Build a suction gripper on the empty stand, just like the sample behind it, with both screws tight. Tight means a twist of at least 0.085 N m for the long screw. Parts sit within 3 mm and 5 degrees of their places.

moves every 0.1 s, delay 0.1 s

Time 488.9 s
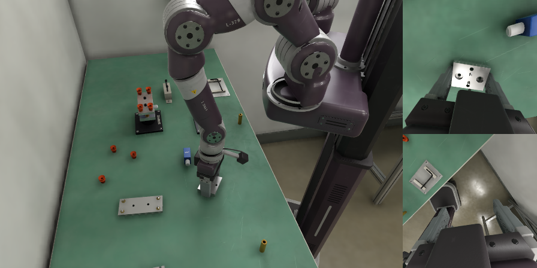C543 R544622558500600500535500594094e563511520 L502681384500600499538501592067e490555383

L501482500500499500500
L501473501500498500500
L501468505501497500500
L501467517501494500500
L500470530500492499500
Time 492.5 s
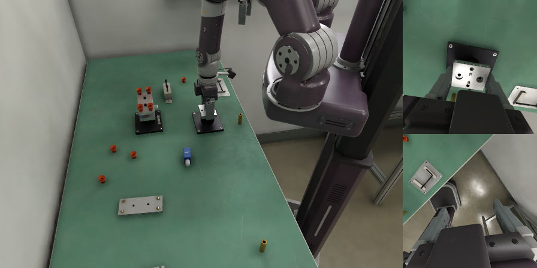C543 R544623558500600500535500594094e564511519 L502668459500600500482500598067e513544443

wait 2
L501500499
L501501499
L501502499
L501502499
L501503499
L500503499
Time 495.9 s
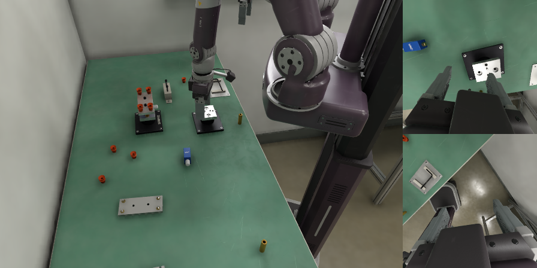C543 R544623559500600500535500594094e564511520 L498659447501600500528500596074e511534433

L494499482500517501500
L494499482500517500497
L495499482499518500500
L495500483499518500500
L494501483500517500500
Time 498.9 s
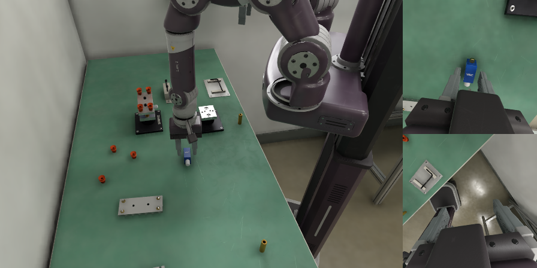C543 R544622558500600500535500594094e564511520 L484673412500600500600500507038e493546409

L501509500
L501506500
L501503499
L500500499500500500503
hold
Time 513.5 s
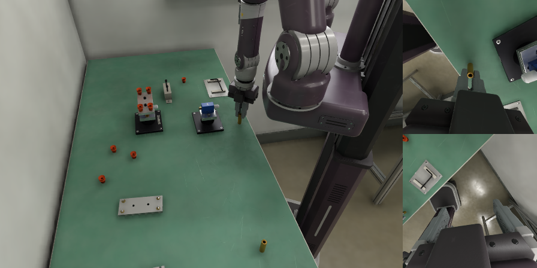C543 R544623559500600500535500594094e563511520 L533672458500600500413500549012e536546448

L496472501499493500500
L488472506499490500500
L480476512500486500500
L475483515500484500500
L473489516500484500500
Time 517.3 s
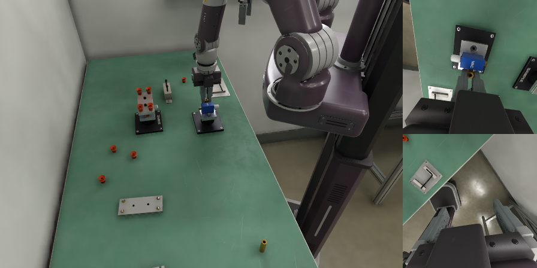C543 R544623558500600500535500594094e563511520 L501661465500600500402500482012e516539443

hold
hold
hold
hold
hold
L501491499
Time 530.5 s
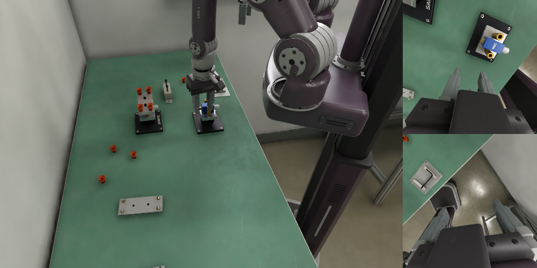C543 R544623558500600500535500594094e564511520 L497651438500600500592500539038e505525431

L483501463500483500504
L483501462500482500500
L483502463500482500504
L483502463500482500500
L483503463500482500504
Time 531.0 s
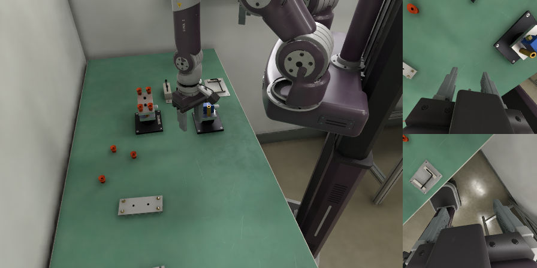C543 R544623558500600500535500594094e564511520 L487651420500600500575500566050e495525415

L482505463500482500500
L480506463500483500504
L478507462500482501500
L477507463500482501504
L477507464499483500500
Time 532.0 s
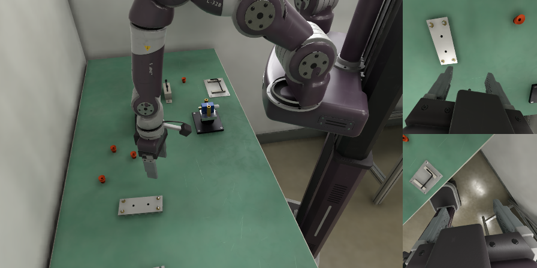C543 R544622558500600500535500594094e564511520 L463658382501600501519499598069e483534384

L480513470499485500500
L483515475499487501500
L489518483499491501500
L494520489499494501500
L497517494500497501500
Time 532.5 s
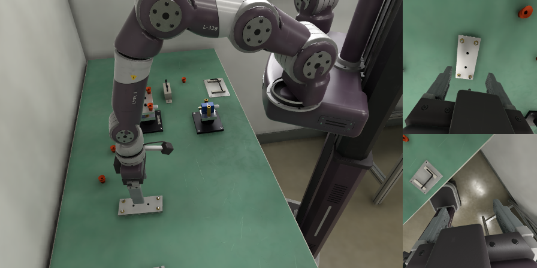C543 R544622558500600500535500594094e564511520 L453665368501600500494500600072e480544374

L499512496500498500504
L500506498
hold
L501499500500500501497
hold
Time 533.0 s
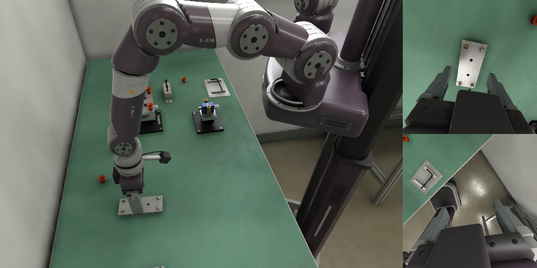C543 R544622558500600500535500594094e564511520 L452671366501600500491500600076e478549372

hold
hold
L500504499
L500508499500500500495
L501513499
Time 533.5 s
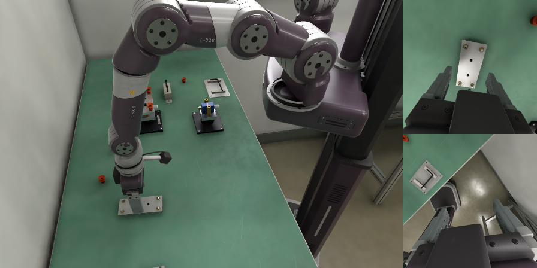C543 R544622558500600500535500594094e564511520 L452672366500600500491500600073e478550372

L501515499500500500497
L501514500
L500511500
L501508500
L501505499
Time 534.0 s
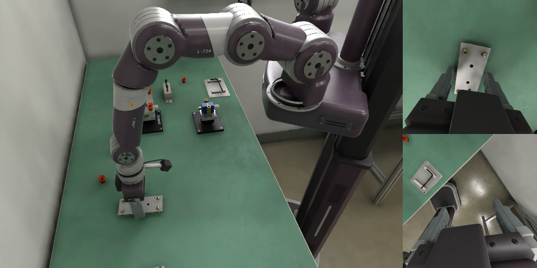C543 R544622558500600500535500594094e564511520 L452679366501600500491500600065e476557372

L501503499
L501500500500500500503
hold
L500499500500500501460
L500499500500500501460
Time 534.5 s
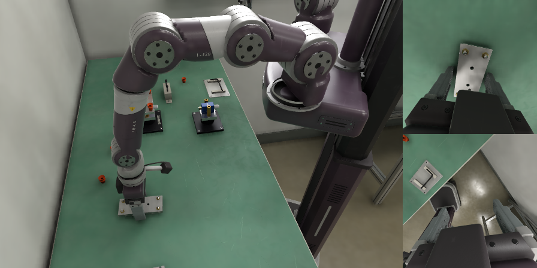C543 R544622558500600500535500594094e564511520 L452681366501600500491500600068e476558372

L501499500500500500460
L501499500500500500490
L501499499500500500490
L501499499500500500490
hold
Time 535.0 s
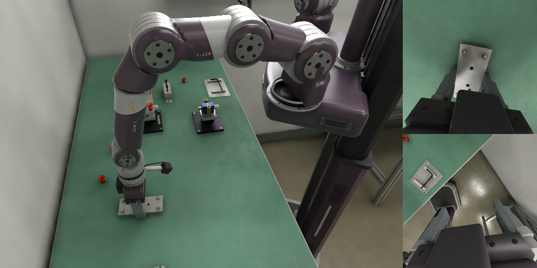C543 R544622558500600500535500594094e564511520 L452681366500600500491500600053e476558372

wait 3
L500491500500501500500
L501482500500502500500
L502473502500503500500
L505468506500505500500
L511467516500509500500
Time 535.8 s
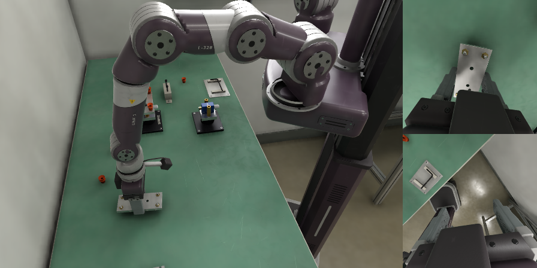C543 R544622558500600500535500594094e564511520 L452674366500600500493500600053e477552372

L519470526500514499500
L523478534500516499500
L524485537500517499500
L526488537501518499500
L527488536501518500500
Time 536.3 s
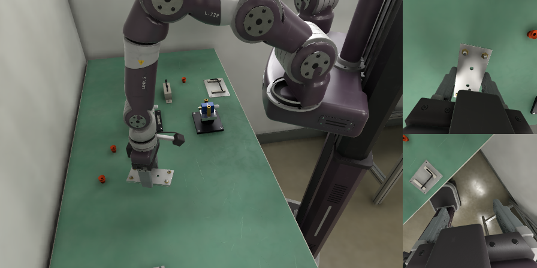C543 R544622558500600500535500594094e564511520 L461661380500600499517501599053e482537382

L527489536500518500500
L526488536500518500500
L526488537501518499500
L525489537501518499500
L524490537500518499500
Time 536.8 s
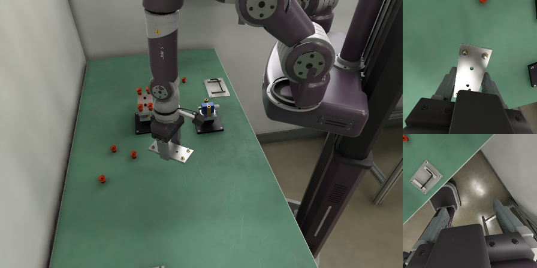C543 R544622558500600500535500594094e564511519 L474655399500600500548501588053e487529397

L523491538500518500500
L522494540500518500500
L521496540500517500500
L521498540500518500500
L520499540500518500500
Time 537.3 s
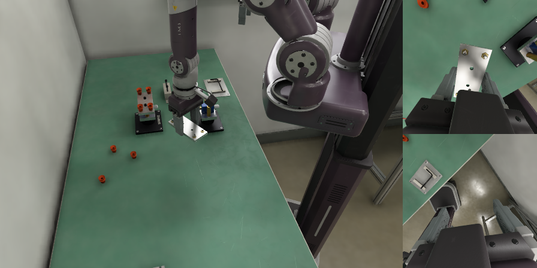C543 R544622558500600500535500594094e564511519 L486651420500600500574500568053e496525415

L520499540500518500500
L520498541500517500500
L519498541501517500500
L518499541501517500500
L516499537501516499500
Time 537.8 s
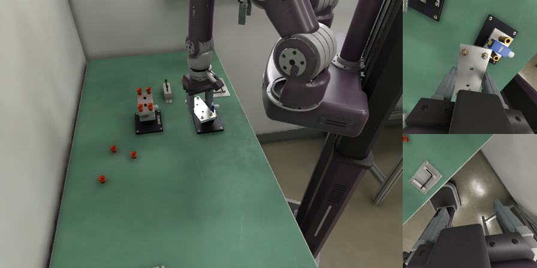C543 R544623558500600500535500594094e564511519 L496650441500600499591501541053e507525432

L513500532501514499500
L510505525501511500500
L507509519501507500500
L503510511500504500500
L500509506
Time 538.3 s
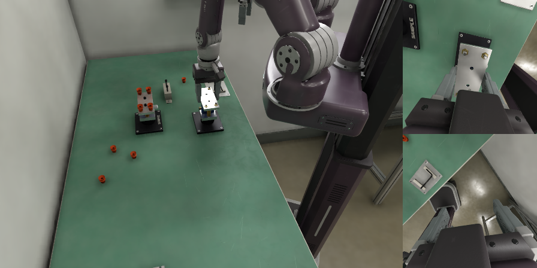C543 R544623558500600500535500594094e564511519 L502653457500600499598500520053e514528441

L500505502501501500500
hold
hold
hold
L500501498
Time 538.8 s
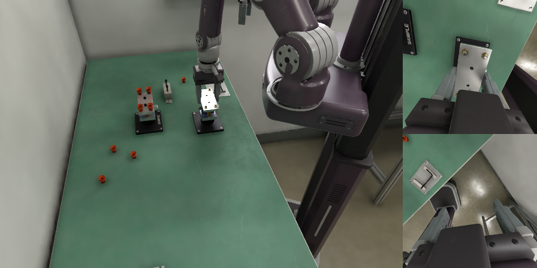C543 R544623558500600500535500594094e564511519 L502655459500600500598500517053e513531443

L500503498500499500500
L500503498
L500502499
L500501499
hold
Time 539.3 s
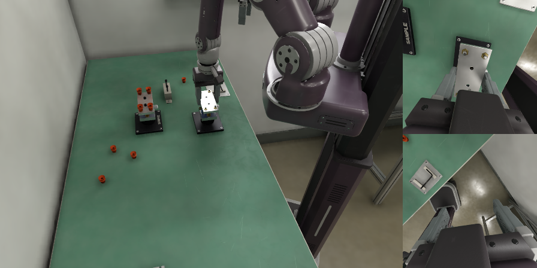C543 R544623558500600500535500594094e564511519 L502657459500600500598500518053e512532444

L501499498
hold
hold
L501499499
L501500499
L501501499
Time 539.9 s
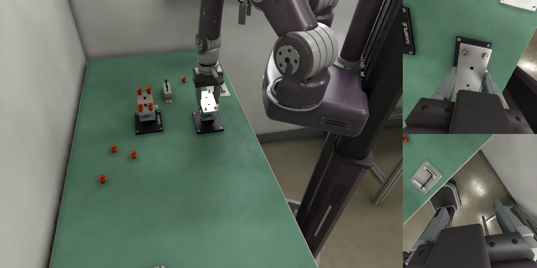C543 R544623558500600500535500594094e564511519 L502657459500600500598500518053e512532444

L501502499
L501502499
L500501499
L500501499
L500502499
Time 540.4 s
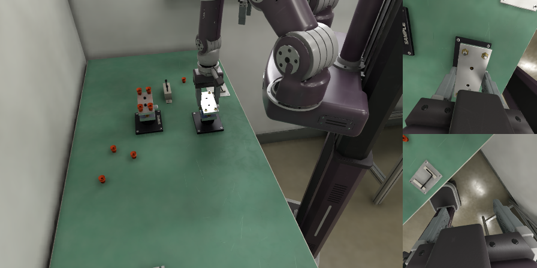C543 R544622558500600500535500594094e564511519 L502658459500600500598500518053e512533444

hold
hold
L500501499
L500500499500500500516
hold
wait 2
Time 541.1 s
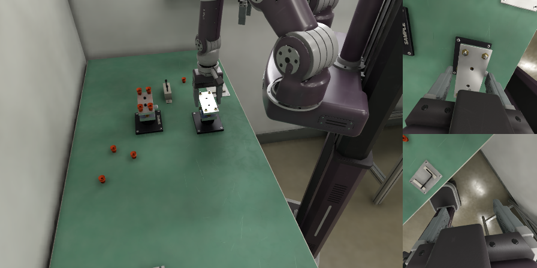C543 R544623559500600500535500594094e564511520 L502658459500600500598500518069e512534444

hold
hold
hold
R496501496500497500500 L500493499
R491502493500493500495 L500485499
R487503490500490500500 L499479497
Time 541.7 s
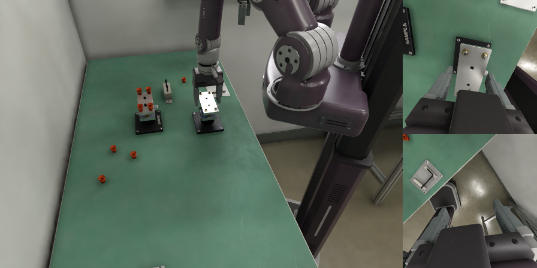C543 R543623558500600500532500595094e563511519 L502657459500600500598500518069e512533444

R483504489500488500492 L497476494500500500496
R479506487500485500500 L489479484
R475507485500483501496 L482485474500500500496
R473507483500482501500 L478493468
R474506483500481500495 L476498466499500500496
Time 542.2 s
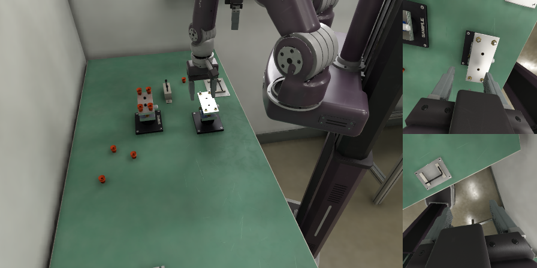C543 R531626552500600500506500600080e556513518 L496647451500600500598500518061e512524436

R475506483500481500500 L476499466
R475506483500482501496 L477499466500500501496
R475506484500482501500e491504497 L478499466500500501500e480499478
R474506484500481501495 L478500466499500500496
R474507484500481501500 L475502468
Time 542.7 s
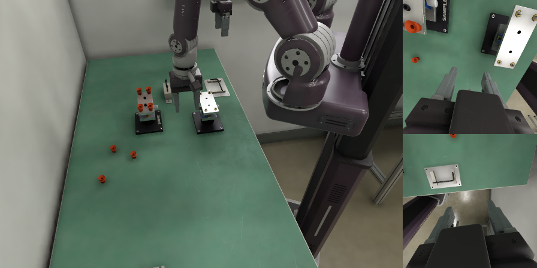C543 R517630544501600500471500596066e548516515 L483646434500600500598500518049e502522424

R474508484500482500495 L472504470499501500496
R474507484500482500500 L468505475500501501500
R475507484500481501496 L466507480500500501497
R475507484500481501500 L467507485
R475507483500482501495 L470507489
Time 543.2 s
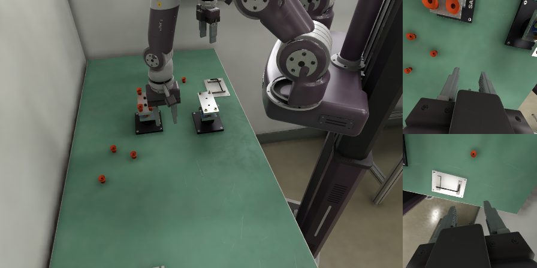C543 R503635536501600500440500580057e538521512 L467649422501600500598499518042e492526413

R476507483499482501500 L475506491
R476508483499482501496 L479505492
R475509481500481501500 L485503494
R476509479500481501496 L489501496500500501503
R477510478500482500500 L494500498
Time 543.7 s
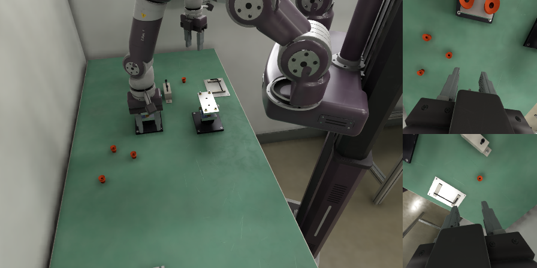C543 R489640527501600500416500555044e529527507 L455652418501600500598499518042e486532409

R478511478500482500496 L499500499500500501494
R478511477500481501500
R479511476500481501495 L501499500
R479511475500482501500
R479511475499482501497
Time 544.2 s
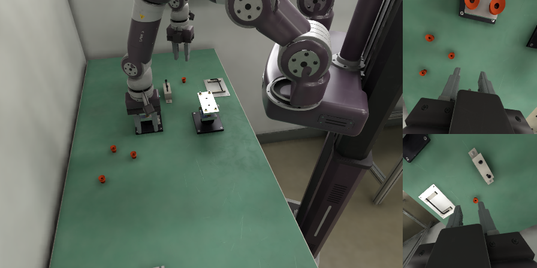C543 R476646515501600501403501523035e520535500 L454652417500600500598500518039e486533408

R479512475499482501500
R480513475500482501496
R481514477500484501500
R484516481500486501500
R489519487500490501500
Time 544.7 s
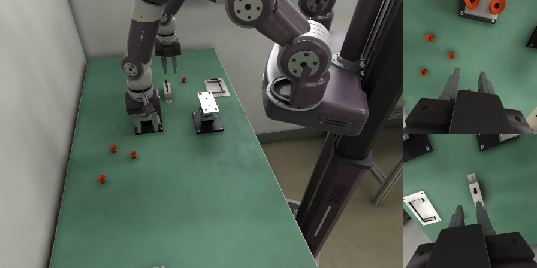C543 R465653502501600500400501492028e513545493 L454652417500600500598500518039e486533408

R494520493500494501500
R498517497499497501500
R500512499499498500503
R500506500
R501502500500500501496
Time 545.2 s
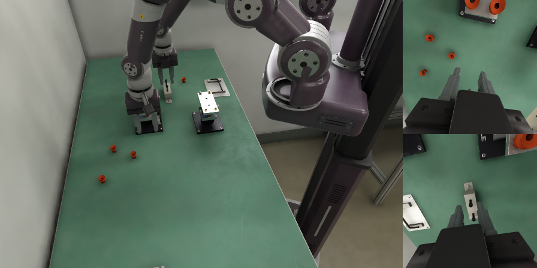C543 R462662499501600500402501482031e510554491 L454652417500600500598500518039e486533408

hold
hold
hold
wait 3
R501498500 L502499501
hold
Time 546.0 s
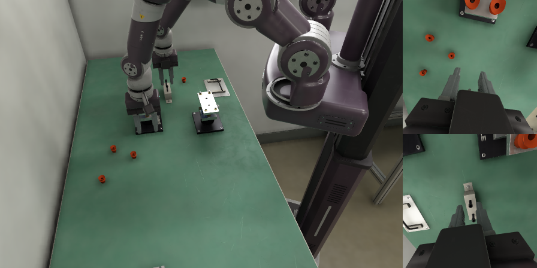C543 R462663499500600500402500482027e510554491 L454652417500600500598500518039e486533408

hold
hold
R501501500500500500503
R501503500500500500494
R501506500
R501507500
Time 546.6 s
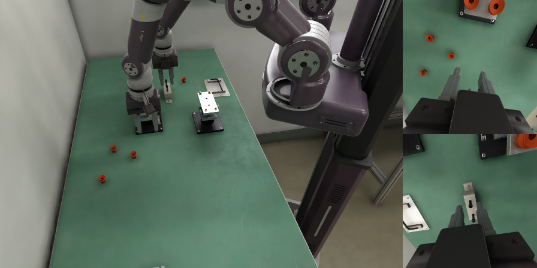C543 R462663499500600500402500482021e509555491 L454652418500600500598500518039e486533409

R501506501
R500505501500500500497
R500504501
R500503500
hold
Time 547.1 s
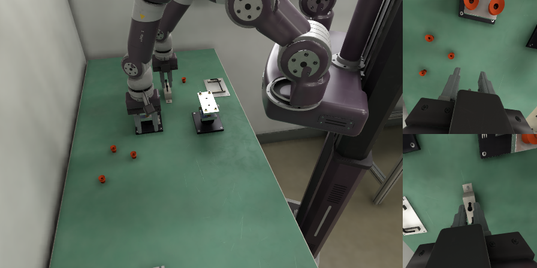C543 R462667499500600500402500482018e509558491 L454652418500600500598500518039e486533409

hold
hold
R502500500
R503500500500500500482
hold
hold
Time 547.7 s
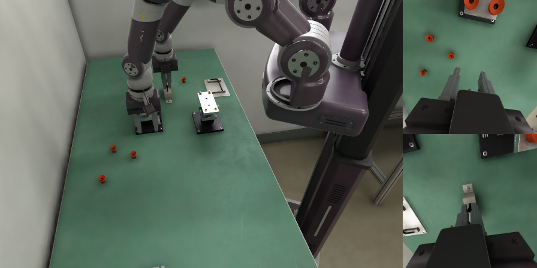C543 R462667499500600500402500482008e509559491 L454652418500600500598500518039e486533409

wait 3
R501493500
R501485500
R502478500
R502473500
R502467499500498500500
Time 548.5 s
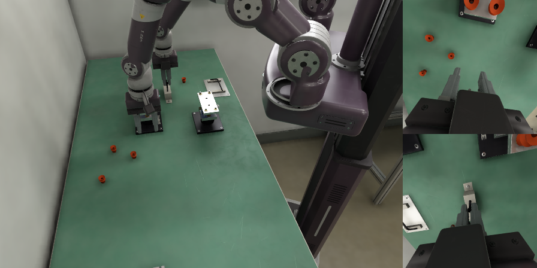C543 R462662499500600500402500482008e510554491 L454652418500600500598500518039e486533409

R504464497500496500500
R510470491500491500500
R515480485500485499500
R517487481500482499500
R518490480500482499500
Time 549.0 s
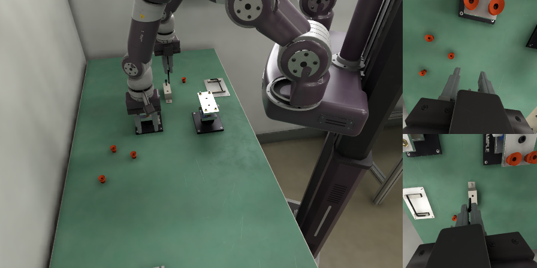C543 R466647496499600500405500470008e514540488 L454652418500600500598500518039e486533409

R517491481500482500500
R517491482500483500500
R517491482500483500500
R518490482499482499500
R518490482499482499500
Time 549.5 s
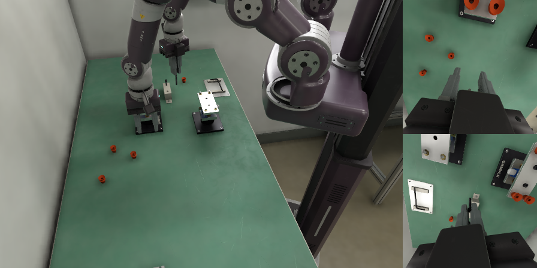C543 R474643485499600501420500441008e519532482 L454652418500600500598500518039e486533409

R518491481500482499500
R520492480500482500500
R522492478500483500500
R524493476500483500500
R527495474499483499500
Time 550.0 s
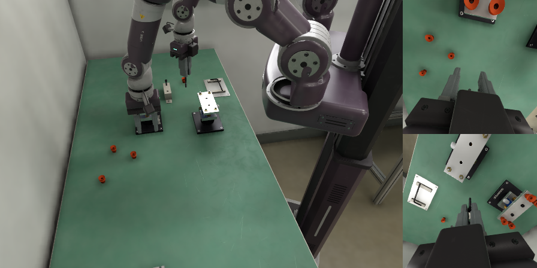C543 R484638475499600501443500418008e525524476 L454652418500600500598500518039e486533409

R528497473499483499500
R528498472500484499500
R526498474500485500500
R523498477499487500500
R519502481499490499500
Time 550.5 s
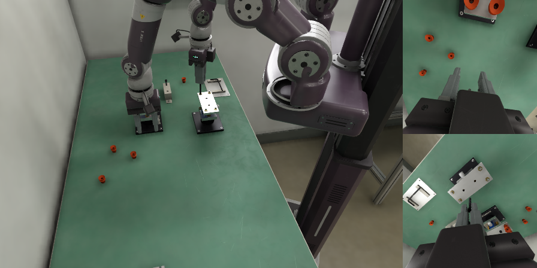C543 R497637460499600501471501404008e532519467 L454652418500600500598500518039e486533409

R514506486499492499500
R508509492499495500500e494504493 Le501501500
R504509497
R502506500500500500500
R501501500
